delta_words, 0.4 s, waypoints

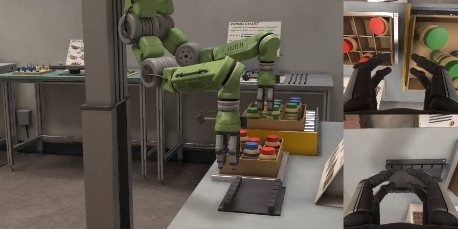R 153 412 1434, 0 100 0, 26 0 97, 24, tips 19 -20 146, 18 20 146, -18 20 146, -18 -20 147. L 351 360 1967, -1 100 -1, 27 1 96, 44, tips 19 30 146, 18 -30 146, -18 -30 147, -18 30 146. Base. Camera 474, 0 19 98, 100 1 0

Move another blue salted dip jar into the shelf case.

R right 0 tipaway 0 open 1t500500500i500500500m500500500r500500499 L right 54 up 20 away 146 tipaway 1 open 1t500500500i500500500m500500500r500500500 B500500500
